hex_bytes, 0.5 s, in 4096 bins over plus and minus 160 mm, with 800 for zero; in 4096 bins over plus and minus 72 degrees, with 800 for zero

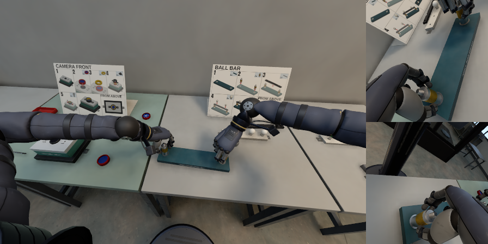R 174 490 284, -1 100 0, -74 0 -68, 32, tips 15 23 124, 24 70 125, 6 70 125, -10 40 66, -22 39 60. L -83 491 323, 0 100 -1, -76 -1 -65, 32, tips 15 -23 124, 24 -70 125, 7 -70 126, -10 -40 66, -22 -40 59. Camera 555, 0 71 70, 100 0 0

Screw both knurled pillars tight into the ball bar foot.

7FC8008027FE80A26FA958008008008008008008008008008008008008008008007FA7F27FC80D7FC276A9C800800800800800800800800800800800800800800800
